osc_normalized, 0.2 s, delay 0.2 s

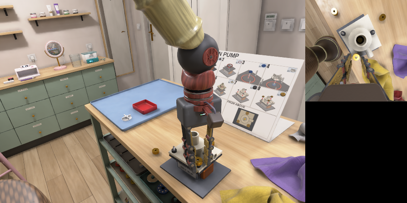R 529 -124 100, 1 0 -100, 90 -43 1, 32. Camera 209 -385 466, 54 73 -42, 77 -63 -11

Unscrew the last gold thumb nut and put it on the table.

[-0.009, 0.019, 0.000, -0.007, 0.002, -0.474, 0.73]
